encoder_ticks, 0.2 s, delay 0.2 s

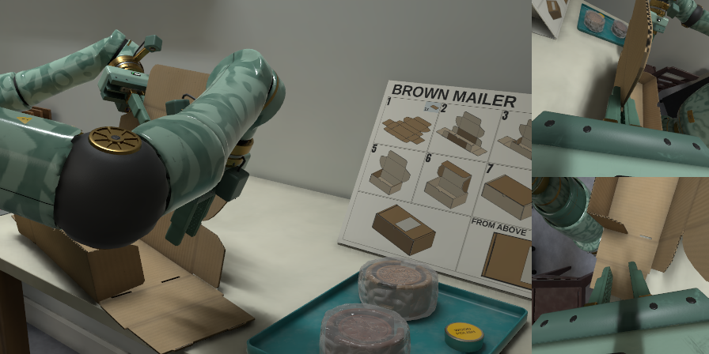R joints 80 40 -67 91 138 -118 -37, 491 -162 898, -28 32 -90, 80 60 -3, 28. L joints 61 41 -34 86 141 -98 -13, 555 164 978, -1 -88 -48, -95 -14 27, 3. Torso joints 255. Base. Camera 219 -890 1196, 46 84 -28, 88 -47 0
2953,2497,1290,3087,3623,709,1632,28,2740,2513,1661,3022,3649,935,1905,3,255,0,0,2048

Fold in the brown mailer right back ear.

2963,2469,1291,2947,3659,735,1672,28,2740,2513,1662,3022,3651,936,1904,0,255,0,0,2048
